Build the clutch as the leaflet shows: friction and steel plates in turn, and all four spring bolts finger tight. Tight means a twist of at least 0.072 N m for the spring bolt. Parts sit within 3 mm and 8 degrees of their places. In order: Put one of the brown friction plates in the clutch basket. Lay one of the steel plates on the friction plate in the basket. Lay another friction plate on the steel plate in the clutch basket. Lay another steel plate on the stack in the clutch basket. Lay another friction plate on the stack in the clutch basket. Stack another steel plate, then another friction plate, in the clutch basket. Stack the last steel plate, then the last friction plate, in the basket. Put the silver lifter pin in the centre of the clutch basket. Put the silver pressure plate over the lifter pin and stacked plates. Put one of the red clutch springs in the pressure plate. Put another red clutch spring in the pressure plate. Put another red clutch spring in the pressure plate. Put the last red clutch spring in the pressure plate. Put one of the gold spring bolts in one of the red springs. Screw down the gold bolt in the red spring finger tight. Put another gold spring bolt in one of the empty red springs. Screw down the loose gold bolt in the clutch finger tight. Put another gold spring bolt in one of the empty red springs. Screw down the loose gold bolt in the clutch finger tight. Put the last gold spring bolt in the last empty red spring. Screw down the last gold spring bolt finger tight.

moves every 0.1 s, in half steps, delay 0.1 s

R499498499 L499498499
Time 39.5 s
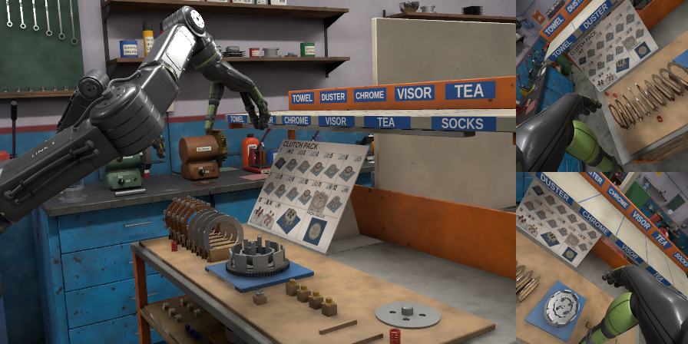C508 R486513530500600499588501548096t515488623i521606624m504606625r487607622l472604602e448504456 L420532611501600500412501452096t515512623i521394624m504394625r487393622l472396602e351538626

B500495500
B499483499
B498470499
B497466499
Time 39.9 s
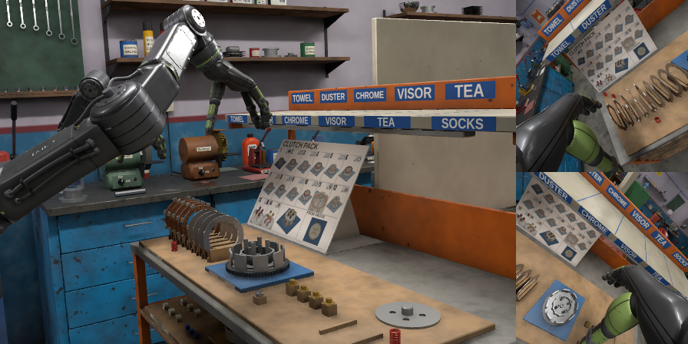C508 R488512528500600498588501548096t515488623i521606624m504606625r487607622l472604602e449504453 L421533608501600500412501452096t515512623i521394624m504394625r487393622l472396602e353538623

B498472499
B499486499
hold
hold
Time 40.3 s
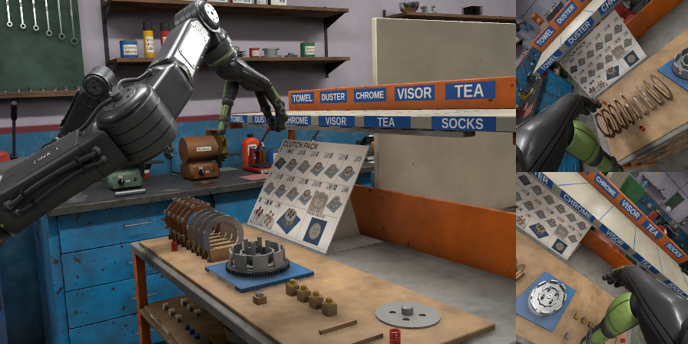C508 R494513515499600500588501548096t515488623i521606624m504606625r487607622l472604602e454504442 L427532596500600501412501452096t515512623i521394624m504394625r487393622l472396602e357538612

hold
hold
hold
hold
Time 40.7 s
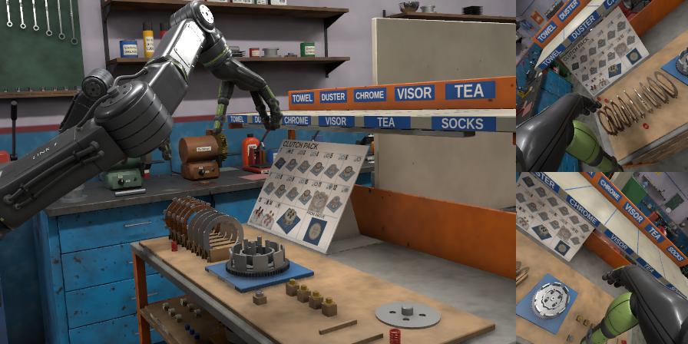C508 R492513517500600499588501548096t515488623i521606624m504606625r487607622l472604602e454504443 L426533598501600500412501452096t515512623i521394624m504394625r487393622l472396602e357538613

hold
hold
hold
hold
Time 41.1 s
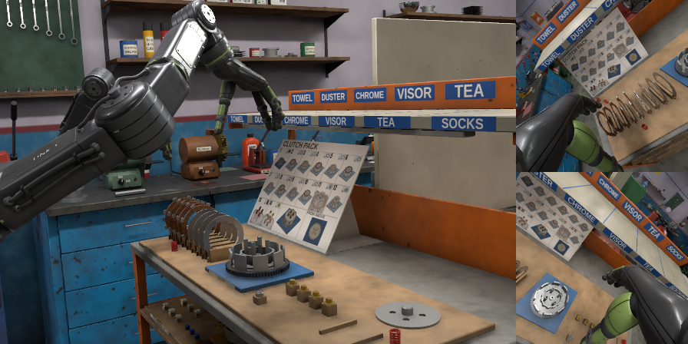C508 R492513517500600499588501548096t515488623i521606624m504606625r487607622l472604602e454504442 L426532598501600500412501452096t515512623i521394624m504394625r487393622l472396602e357538613

Li499500500m500507500r500502500
Li497500500m500533494r500520501l501508504
Li495500500m501555473r501551487l503537506
Lm502549457r502561457l507561486
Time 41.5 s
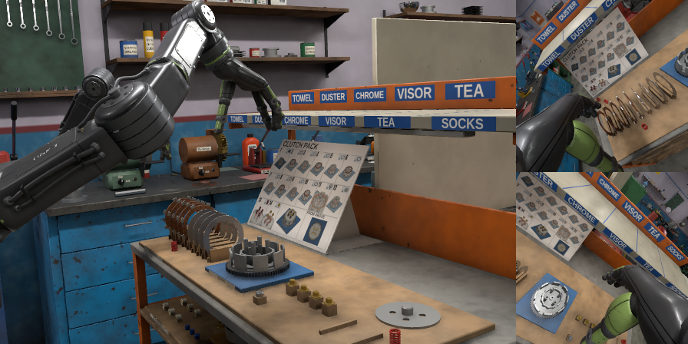C508 R493513517500600499588501548096t515488623i521606624m504606625r487607622l472604602e454504442 L426532597501600500412501452090t515512623i519394624m504418622r488408622l473402605e357538613

Li497500500m502525462r502540448l506551460
Lm501507480r502513465l504524457
Lm500502493r501501488l500503472
Lm500501495l500500492
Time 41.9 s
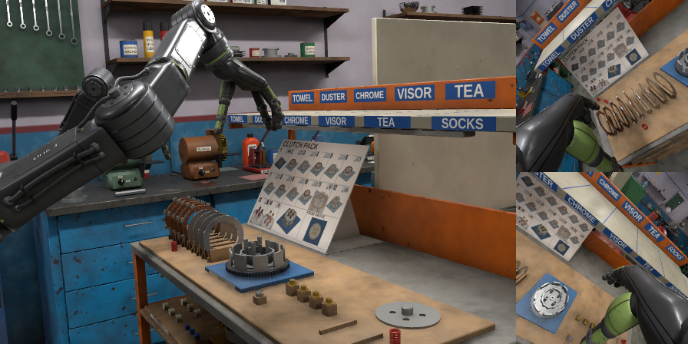C508 R493513517500600499588501548096t515488623i521606624m504606625r487607622l472604602e454504442 L426532598501600500412501452071t515512623i515395624m506456578r490460570l479461564e357538613

Lr500499496l500500496
Ri499500500m500493500r500499500
Ri497500500m500467494r500480501l501492504 Lr500500498
Ri495500500m501445473r501448487l503463506 Lr500500499
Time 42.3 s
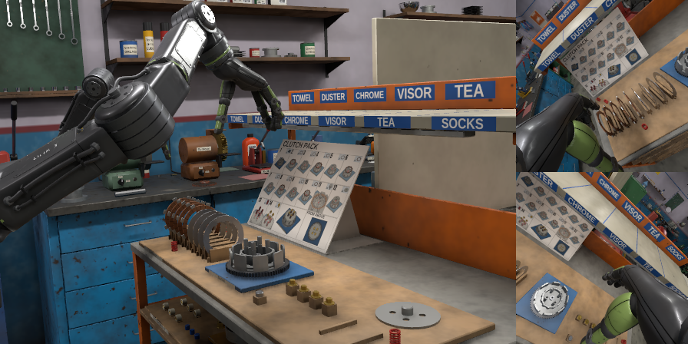C508 R493513517500600499588501548096t515488623i520606624m504593625r487600622l472602603e454504442 L426532598501600500412501452071t515512623i515395624m506457575r490460566l479461560e357538613

Rm502451457r502438457l507439486
Ri497500500m502475462r502461448l506449460
Rm501493480r502488463l504476457
Rm500498493r501499488l500497472
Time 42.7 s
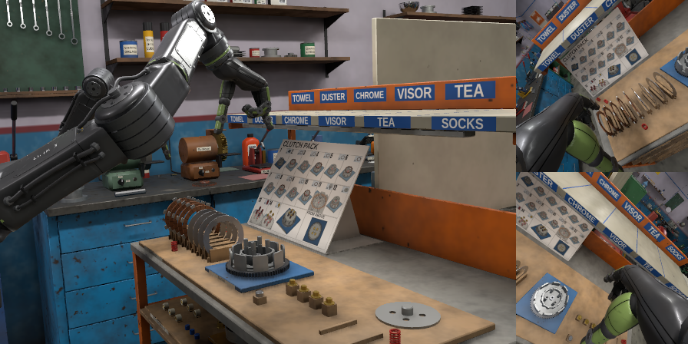C508 R493513517500600499588501548072t515488623i515605624m506545581r490540575l479539578e454504442 L426532598501600500412501452071t515512623i515395624m506457575r490460566l479461560e357538613

Rm500499495r500500498l500500492
Rr500500497l500500496
hold
R494500503501498501500r500500498
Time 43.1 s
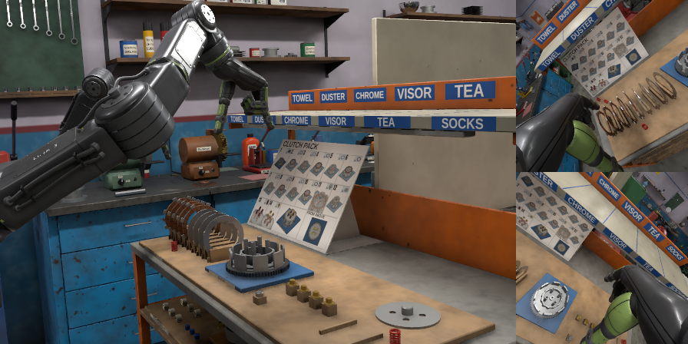C508 R493513517500600499588501548071t515488623i515605624m506543575r490540567l478539560e454504442 L426532598501600500412501452071t515512623i515395624m506457575r490460566l479461560e357538613

R491502508506494503500
R488506511508490506500e503506494
R486506514510488507500e502504490
R480506519513486507500e503506492
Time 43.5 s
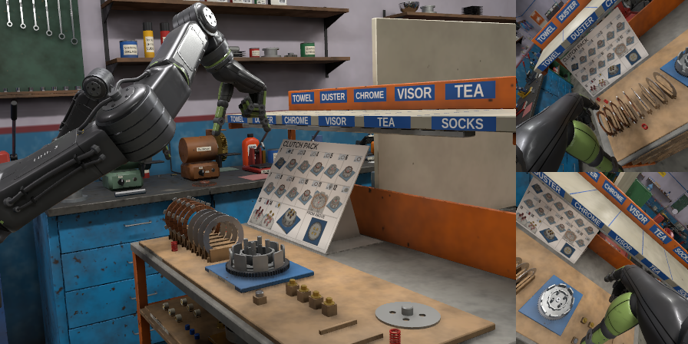C508 R491514519496600503585502553071t515488623i515605624m506543575r490540566l478539560e454505442 L426532598501600500412501452071t515512623i515395624m506457575r490460566l479461560e357538613

R473508523515484510500e504510490
R467510526519482515500e506512486
R463506527522480517500e506512486
R458504529524480519500e506514486
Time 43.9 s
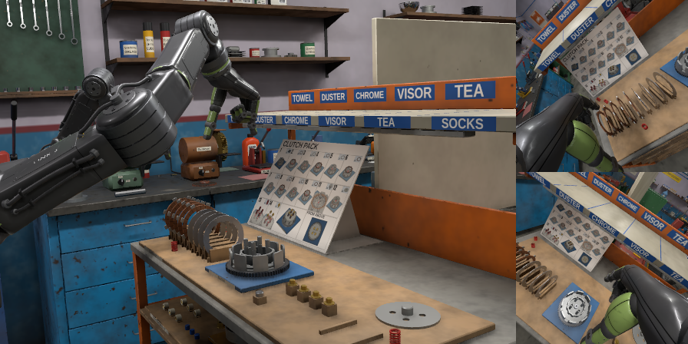C508 R484516526486598515577502563071t515488623i515605624m506543575r490540566l478539560e455507439 L426532598501600500412501452071t515512623i515395624m506457575r490460566l479461560e357538613

R453500529528480520500e506516483
R447496528532480525500e506516480
R444490526533480529500e506518478
R441482523536480532500e506518478
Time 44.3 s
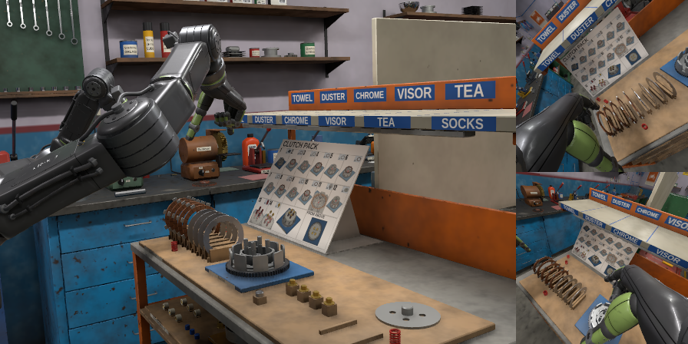C508 R473516533466589531567499575071t515488623i515605624m506543575r490540566l478539560e456510435 L426532598501600500412501452071t515512623i515395624m506457575r490460566l479461560e357538613

R442474520537484536500e505520476
R444466514537488542500e505522476
R450456506540490548500e505524473
R458448499540494553500e502524468
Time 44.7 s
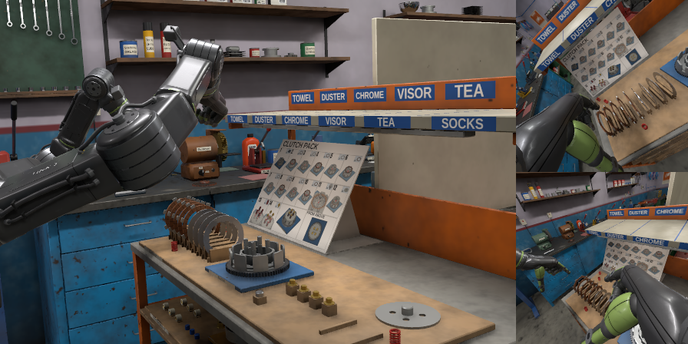C508 R458507538436559550558495581071t515488623i515605624m506543575r490540566l478539560e457515428 L426532598501600500412501452071t515512623i515395624m506457575r490460566l479461560e357538613

R469442491537498559500e502524470
R482438484532502566500e502524473
R498436477529504571500e499522470
R512438472527504577500e498522469
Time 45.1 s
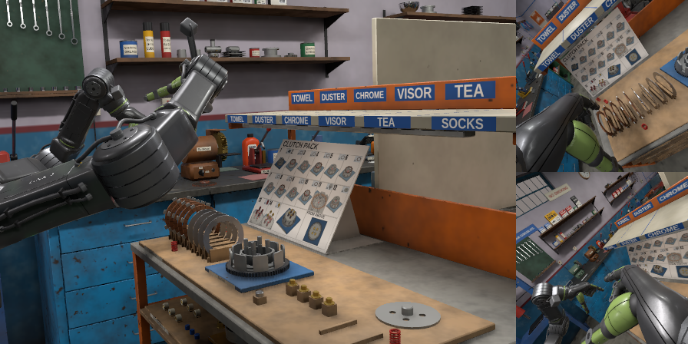C508 R453492536420508560560503580071t515488623i515605624m506543575r490540566l478539560e457520421 L426532597501600500412501452071t515512623i515395624m506457575r490460566l479461560e357538613

R529440467522504584500e495522466
R543446461521504588500e495522469
R555456459516504592500e494522467
R565466455515502597500e492518469
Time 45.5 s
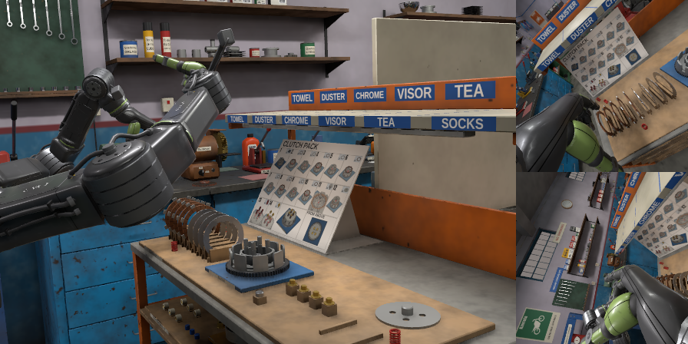C508 R461480530434455560554526580071t515488623i515605624m506543575r490540566l478539560e456523415 L426532597501600500412501452071t515512623i515395624m506457575r490460566l479461560e357538613

R572478454515500597500e491520467
R580496454513498601500e489518469
R580512454512498599500e488520467
R579526455512496599500e488518470
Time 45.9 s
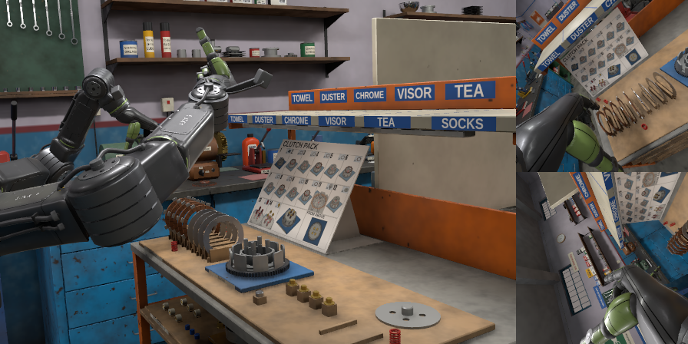C508 R483476518493416553519551584071t515488623i515605624m506543575r490540566l478539560e453528406 L426532597501600500412501452071t515512623i515395624m506457575r490460566l479461560e357538613

R575542456512496599500e485518467
R567558461510496598500e485516470
R560570462509498599500
R550580463509498599500
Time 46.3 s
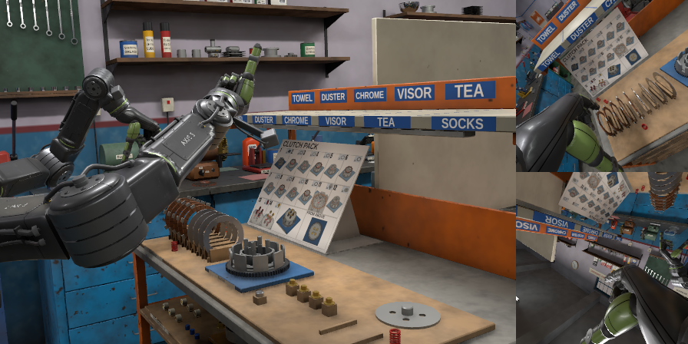C508 R500487510547426548484546587071t515488623i515605624m506543575r490540566l478539560e451531400 L426532597501600500412501452071t515512623i515395624m506457575r490460566l479461560e357538613

R540588464506500599500e486516477
R526594467502502600500e489516483
R512594469498504596500e490516484
R496584470492506588500e493510490
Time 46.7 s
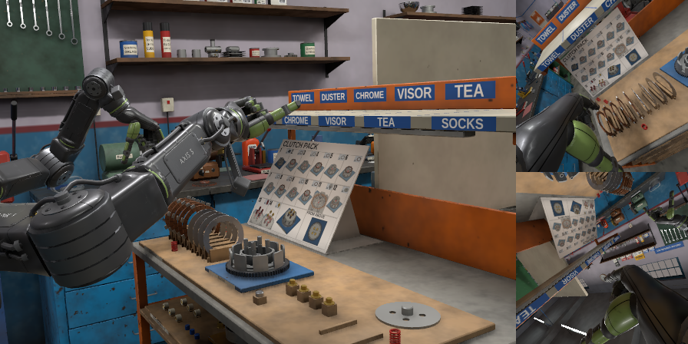C508 R510509502587478545459519589071t515488623i515605624m506543575r490540566l478539560e447534395 L426532597501600500412501452071t515512623i515395624m506457575r490460566l479461560e357538613

R485570473488504575500e496508493
R479556473487504562500e500506500
R474546473485502553500e503508503
R471540472483502549500e504508504
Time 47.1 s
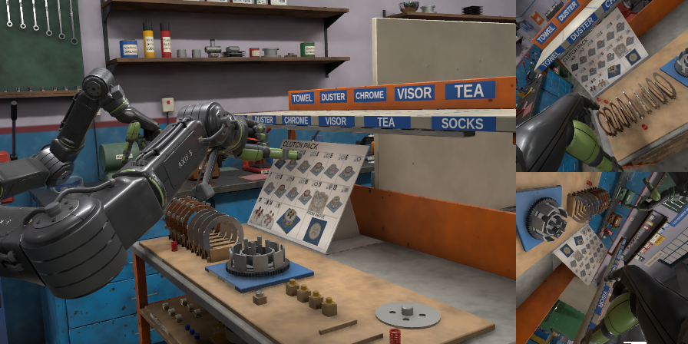C508 R507527496586530541456503590071t515488623i515605624m506543575r490540566l478539560e446536393 L426532597501600500412501452071t515512623i515395624m506457575r490460566l479461560e357538613

R470532471483500543500e504506504
R467526471484500538500e503504503
R464522471485500534500e503506503
R465518472485498531500e504508504
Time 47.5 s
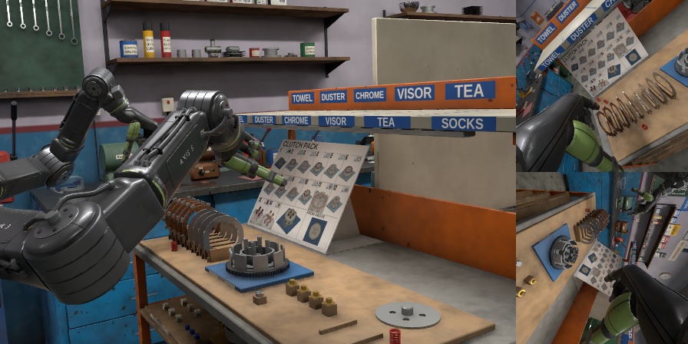C508 R499535489571560536455500590071t515488623i515605624m506543575r490540566l478539560e446538393 L426532597501600500412501452071t515512623i515395624m506457575r490460566l479461560e357538613

R468514472487498529500e503506503
R468510472488498525500e503504503
R469508474488498522500e503506503
R472506477488498520500e503506503
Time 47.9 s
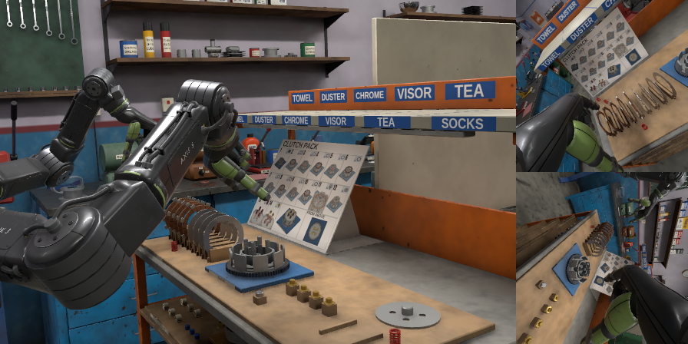C508 R492539483557577530454499589071t515488623i515605624m506543575r490540566l478539560e447540393 L426532597501600500412501452071t515512623i515395624m506457575r490460566l479461560e357538613

R476506481490498515500e503504503
R479502484493498513500e503504503
R483500485494498511500
R488502490494498508500
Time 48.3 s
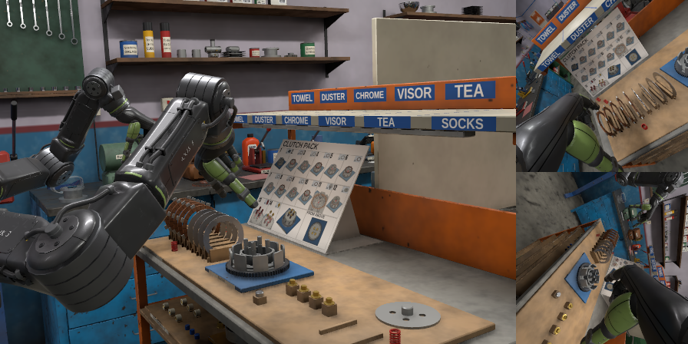C508 R486541478546585525453499588071t515488623i515605624m506543575r490540566l478539560e447541394 L426532597501600500412501452071t515512623i515395624m506457575r490460566l479461560e357538613

R490500493
R494498497499500501500
hold
hold
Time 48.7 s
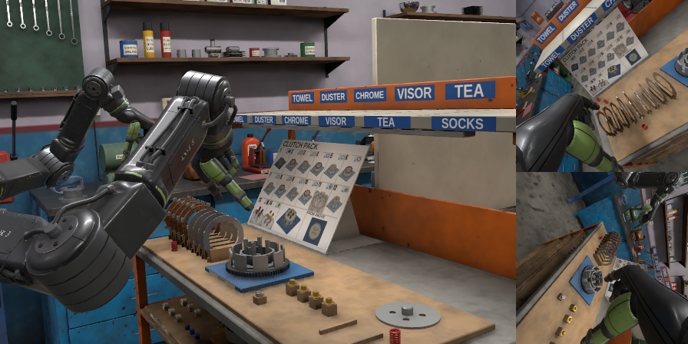C508 R485541477544587524452500588071t515488623i515605624m506543575r490540566l478539560e447540394 L426532597501600500412501452071t515512623i515395624m506457575r490460566l479461560e357538613

hold
hold
R497496500
R496496498
R496496498
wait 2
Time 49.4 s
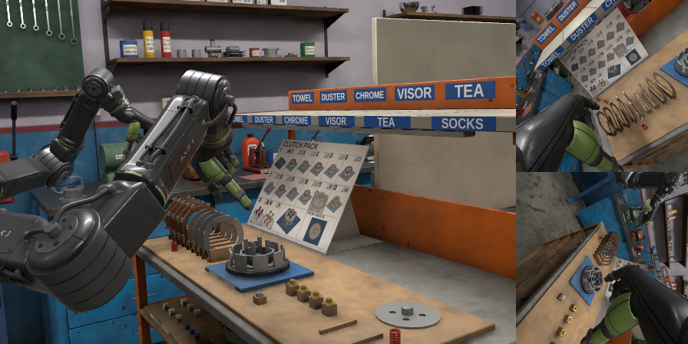C508 R485541477544587524452500588071t515488623i515605624m506543575r490540566l478539560e447540394 L426532597501600500412501452071t515512623i515395624m506457575r490460566l479461560e357538613

Rt500504501i500492501 L506502494504520499500t500496501i500508501e487494504
Rt500512501i500484501 L514506492510540496500t500488501i500516501e470490509
Rt500513501i500485501 L517510489514554495500t500488501i500515501e470496509
Rt500513500i500487500 L522510488517564495500t500487500i500513500e483506505
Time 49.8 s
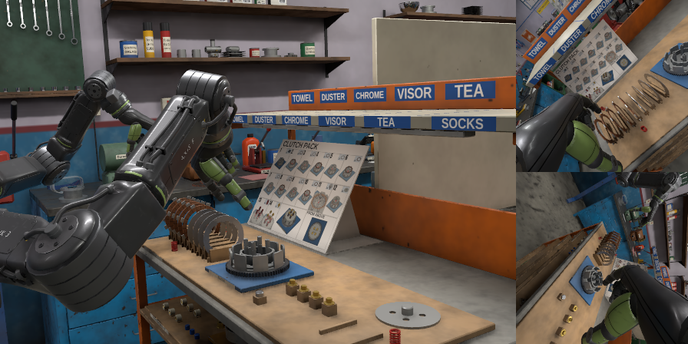C508 R485541477544587524452500588056t515496624i515592625m506543575r490540566l478539560e447540394 L429533596503600506404504471056t515504624i515408625m506457575r490460566l479461560e355537614

Rt500512500i500487500 L526512486517570495500t500488500i500513500
Rt500513500i500489500 L526512486517570495500t500487500i500511500
Rt500512500i500495500 L524510485519568493500t500488500i500505500
Rt500503500i500496500m500500499 L524512488517568492500t500497500i500504500m500500499
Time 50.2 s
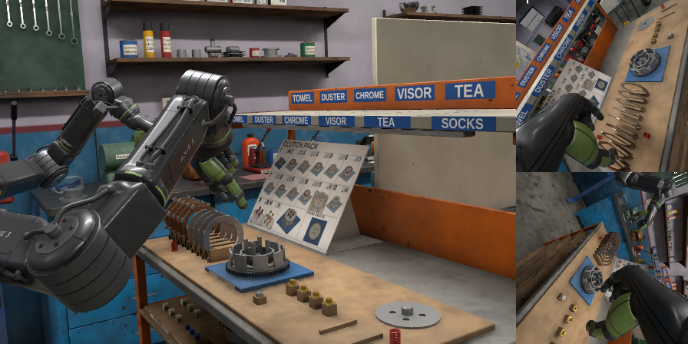C508 R485541477544587524452500588033t515512624i515577625m506543575r490540566l478539560e447540394 L435536594512598516403508524033t515488624i515423625m506457575r490460566l479461560e353539614

Rt501514498i502483497m500500497r500501498l501501498 L523512489516570493500t501486498i502517497m500500497r500500498l500499498
Rt500499500i500499500m500501500r500501500l501500500 L523514489517570495500t500497500i500501500m500499500r499500500l500499500
R497498500t501512498i501491498m500500499r500500498l500500499 L527522491519566493500t500491499i500506499m500499500r500500499l501500499
Rt500497500i499508501m500500502r500500501l500500501 L530532496517560495500t499504501i499492501m500500502r500500501l501500501
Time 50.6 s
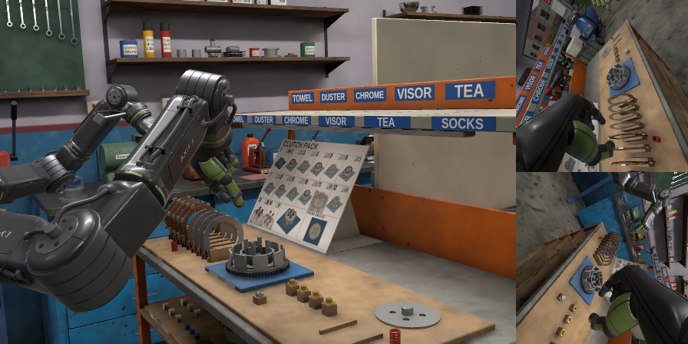C508 R485541477544587524452500588021t516521624i516569624m506544573r490540566l479539559e447540394 L443541591528594520433504574021t515479624i516430625m506456573r490460565l479461559e360544612

Rt499497501m500500501 L527544502511544497500
Rt499494501 L525552506506526497500
L520552509503512497500
L514544509
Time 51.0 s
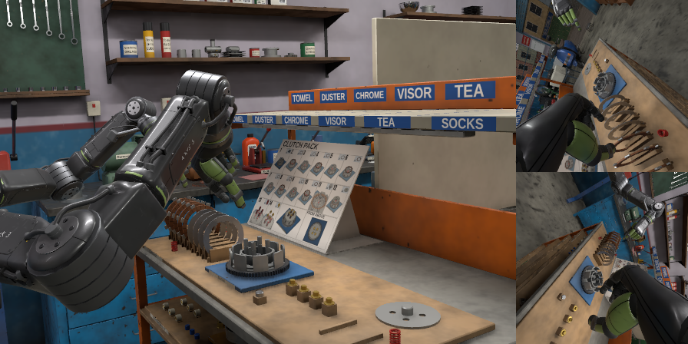C508 R485541477544587524452500588026t515518624i515575625m506544574r490540566l479539560e447540394 L449550592533593518452500588026t515482625i515425625m506457575r490460566l479461560e364548610

L507524504
L501506501
hold
hold
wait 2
